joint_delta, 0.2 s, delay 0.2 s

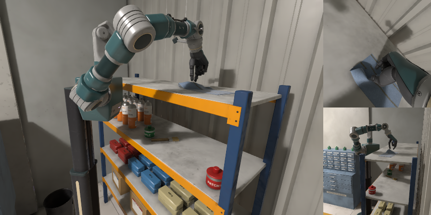R joints 136 21 -107 81 131 -70 -1, 510 50 1451, -8 -13 -99, 54 83 -15, 11, tips 15 29 124, 15 65 126, 6 44 75, -10 40 66, -22 39 60. Torso joints 873. Camera 427 -751 1490, -9 97 -24, 99 10 3

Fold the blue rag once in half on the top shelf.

R445542561494519484353510t500493500i500506500m500500500r500500500l500500500
